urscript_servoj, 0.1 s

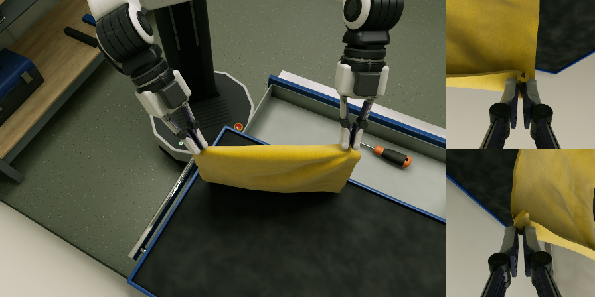R joints 139 -9 67 30 -38 -38, 768 -104 1222, 55 27 -79, -47 88 -2, 5. L joints 123 -3 37 17 -50 -25, 847 161 1222, 58 -22 -79, 37 93 0, 4. Torso joints 700. Camera 1087 -117 1766, -47 9 -88, 28 96 -5
servoj([2.4206, -0.1611, 1.1731, 0.5261, -0.6566, -0.6711]) # right
rq_move(242) # right
servoj([2.1435, -0.0608, 0.6412, 0.2912, -0.8717, -0.4324]) # left
rq_move(243) # left
set_torso([0.700])

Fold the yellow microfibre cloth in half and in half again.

servoj([2.4222, -0.1615, 1.1751, 0.5259, -0.6558, -0.6708]) # right
rq_move(237) # right
servoj([2.1455, -0.0605, 0.6448, 0.2914, -0.8698, -0.4338]) # left
rq_move(255) # left
